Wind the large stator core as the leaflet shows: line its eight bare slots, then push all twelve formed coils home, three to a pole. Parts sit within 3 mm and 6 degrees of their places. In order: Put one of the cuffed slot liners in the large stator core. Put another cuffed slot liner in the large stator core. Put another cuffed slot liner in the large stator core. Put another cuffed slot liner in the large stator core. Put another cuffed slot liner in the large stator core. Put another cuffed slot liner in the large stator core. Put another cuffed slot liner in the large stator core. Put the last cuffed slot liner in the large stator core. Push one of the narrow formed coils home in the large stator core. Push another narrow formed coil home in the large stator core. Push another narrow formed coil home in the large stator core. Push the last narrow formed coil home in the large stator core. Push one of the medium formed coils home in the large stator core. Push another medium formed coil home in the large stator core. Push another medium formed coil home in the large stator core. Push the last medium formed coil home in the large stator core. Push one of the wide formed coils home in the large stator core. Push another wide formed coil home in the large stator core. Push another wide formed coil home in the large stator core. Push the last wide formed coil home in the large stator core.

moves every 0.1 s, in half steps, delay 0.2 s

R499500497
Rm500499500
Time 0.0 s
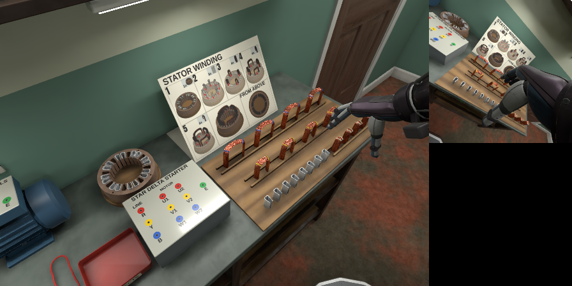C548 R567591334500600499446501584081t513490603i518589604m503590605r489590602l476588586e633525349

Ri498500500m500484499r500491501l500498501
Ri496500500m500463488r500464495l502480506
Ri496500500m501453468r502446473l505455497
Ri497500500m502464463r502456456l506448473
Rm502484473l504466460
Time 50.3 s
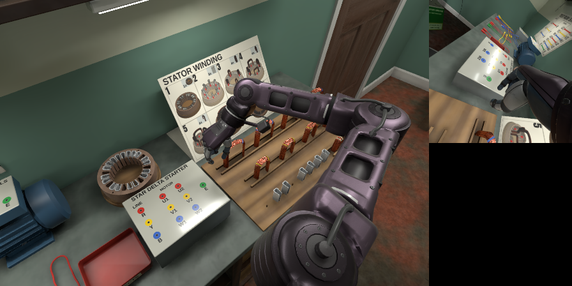C548 R498628354500600501411500455013t513521604i513558605m505536562r491534555l482534549e570581328

R590514475499486497500e538454455
R586526470500488500500e533454457
R583536466500490500500e530456458
R581538462501490498500
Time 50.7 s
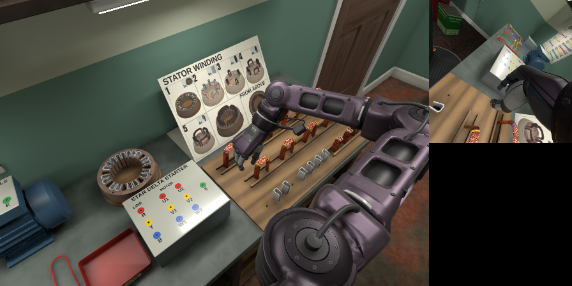C548 R518631349500600500416500446013t513521604i513558605m505536562r491534555l482534549e580575318

R572542466499492497500
R558546474498494499500
R537546485500496500500
R516542493501498498500e496504507
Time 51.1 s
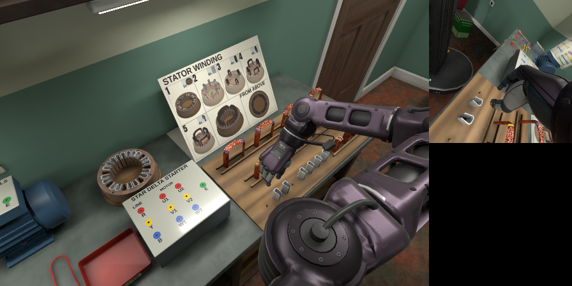C548 R534639342500600500419500441013t513521604i513558605m505536562r491534555l482534549e586570309

R501528498
R497512501
hold
hold
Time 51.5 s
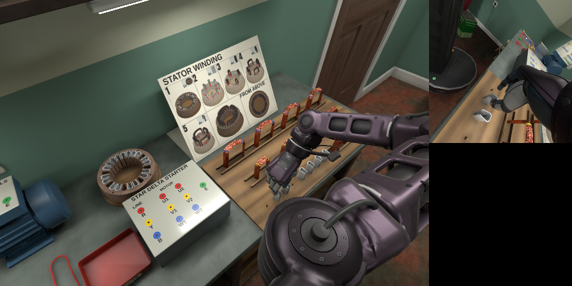C548 R538647341500600501420501440013t513521604i513558605m505536562r491534555l482534549e586571308

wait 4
R496500500
R493502500
hold
hold
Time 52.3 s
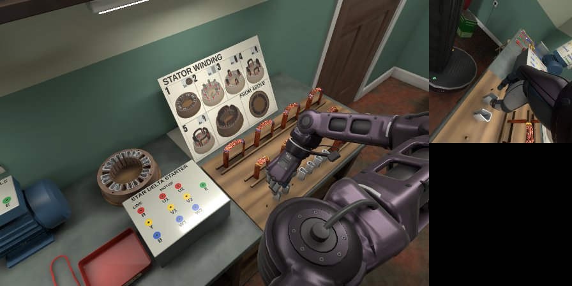C548 R538647341501600501420501440013t513521604i513558605m505536562r491534555l482534549e586571308

R498498499
hold
R497504501
R495510504
R493514503
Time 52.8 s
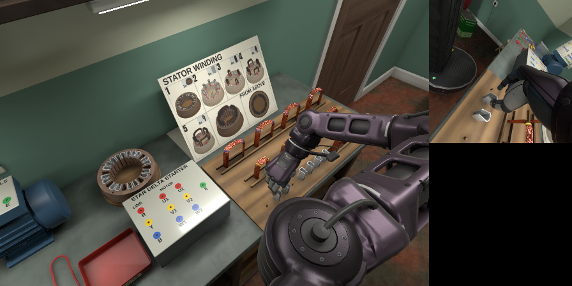C548 R537647341501600501420501440013t513521604i513558605m505536562r491534555l482534549e586571309

R495516501
R497516501
R497514501
R496510500
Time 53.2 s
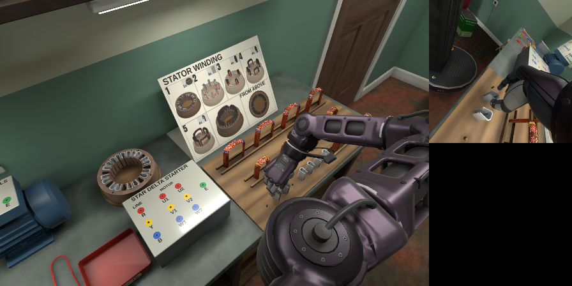C548 R537651342501600501420501440013t513521604i513558605m505536562r491534555l482534549e585572310

R497506498
R498502499
hold
R498500499
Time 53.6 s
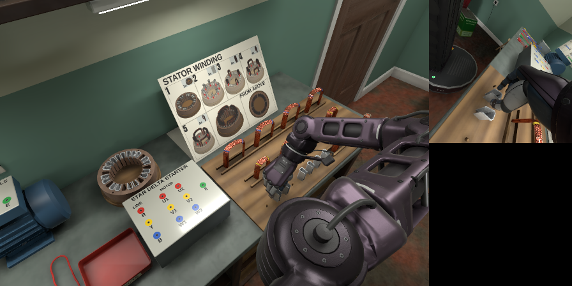C548 R537653342501600501420501440013t513521604i513558605m505536562r491534555l482534549e584574311

Rt500504500i500496500l501499501
hold
Ri500496500
Rt499503500i500496500
Rt499503500i500496500
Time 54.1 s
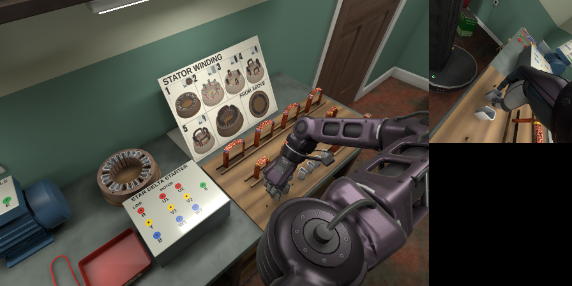C548 R537653342501600501420501440009t513524604i513555605m505536562r491534555l482533550e584574311

Rt499503500i500495500
Rt500503500i500495500
Rt500504500i500495500
Rt501503499i501497499
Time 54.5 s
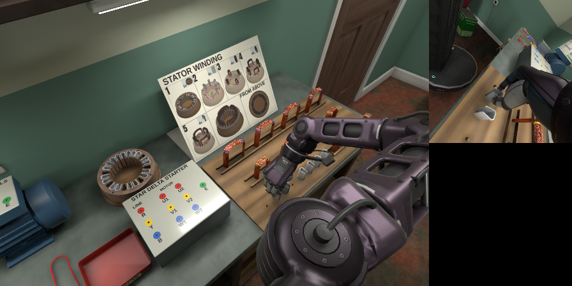C548 R537653342501600501420501440003t512527604i513550606m505536562r491534555l482533550e584574311

Rt501506498i501495497m500500498r500500498l500500498
Rm500500497
Rt501508498i501493498r500500497
Rt500507499m500500497l500500498
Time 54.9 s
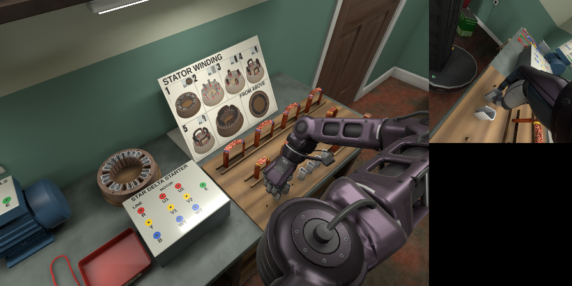C548 R537653342501600501420501440002t513528604i513549605m505536562r491534555l482533549e584574311

Rm500500497r500500498
hold
R498496499m500500498r500501498l500501498
R498480499
